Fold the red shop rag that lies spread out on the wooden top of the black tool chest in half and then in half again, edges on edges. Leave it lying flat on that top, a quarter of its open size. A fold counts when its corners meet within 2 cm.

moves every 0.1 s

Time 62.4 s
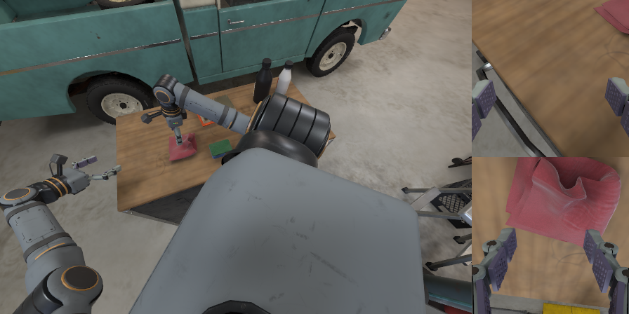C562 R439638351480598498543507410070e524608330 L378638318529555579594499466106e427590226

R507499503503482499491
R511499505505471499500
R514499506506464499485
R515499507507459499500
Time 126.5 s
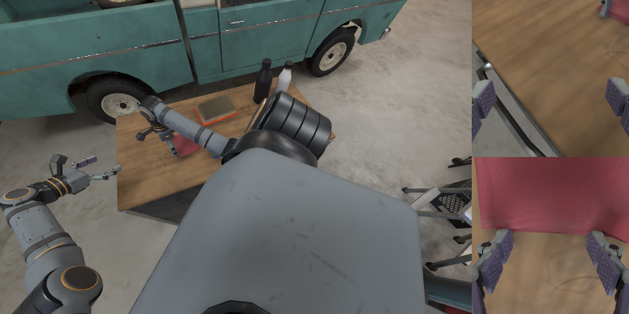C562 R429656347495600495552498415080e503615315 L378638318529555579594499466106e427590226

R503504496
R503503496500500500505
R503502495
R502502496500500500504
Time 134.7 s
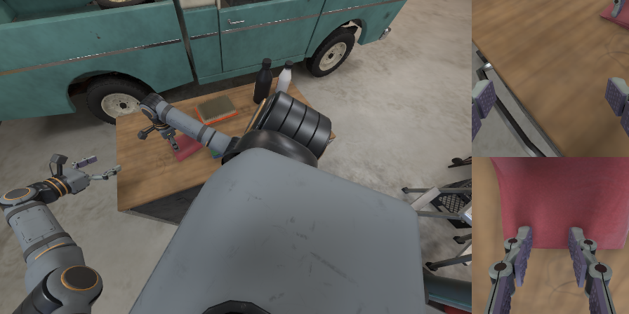C562 R431653348496600498554500416038e506615316 L378638318529555579594499466106e427590226

hold
R499500497
hold
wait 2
R497500497
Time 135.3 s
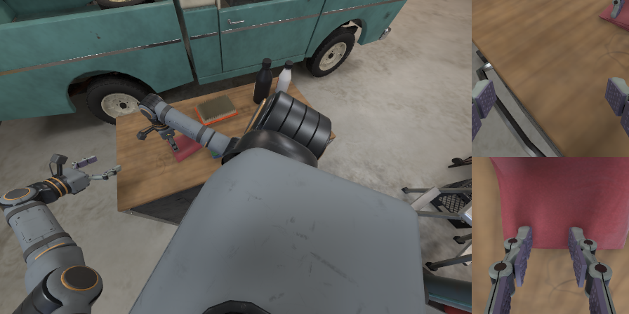C562 R431653348496600498554501416038e505615315 L378638318529555579594499466106e427590226

R494500495
R491500493
R490500493
R490500492
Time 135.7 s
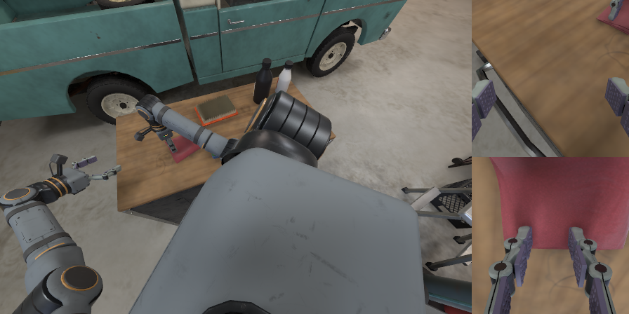C562 R429653347496600498554501416038e502615314 L378638318529555579594499466106e427590226

R490500492
R490500493
R491500493
R493500494
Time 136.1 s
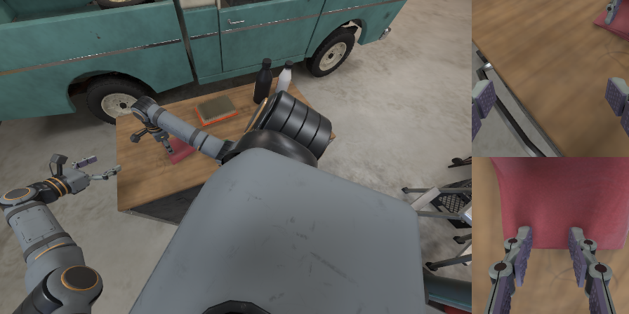C562 R426653345496600498554500416038e499615312 L378638318529555579594499466106e427590226

hold
hold
hold
hold
R500494499
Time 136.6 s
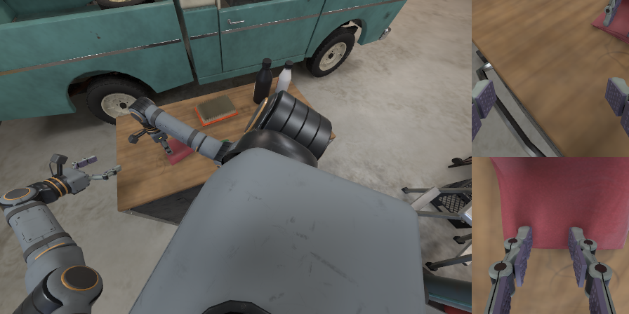C562 R424653344496600498554501416038e498615311 L378638318529555579594499466106e427590226

R501488499
R502480500499498501500
R503474501499495501507
R505477503500489500500
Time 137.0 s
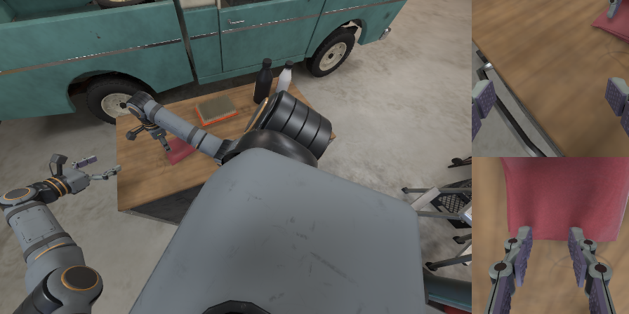C562 R425647345495600497556500417038e499615312 L378638318529555579594499466106e427590226

R505483504501483500513
R506491505502479499500
R505496505503477499507
R505498505503476498500
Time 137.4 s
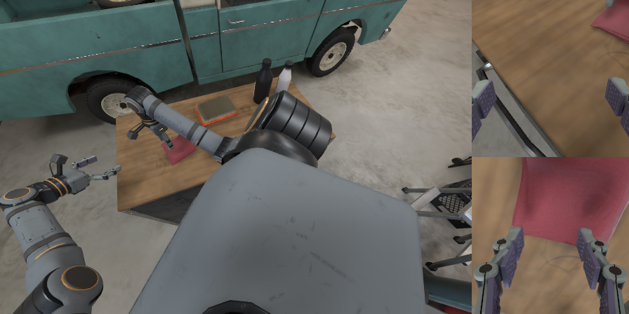C562 R426645346496600498574501432056e498614314 L378638318529555579594499466106e427590226

R505500506503476498506
R505500506503475498500
R505501505503476498506
R505501505503476499500
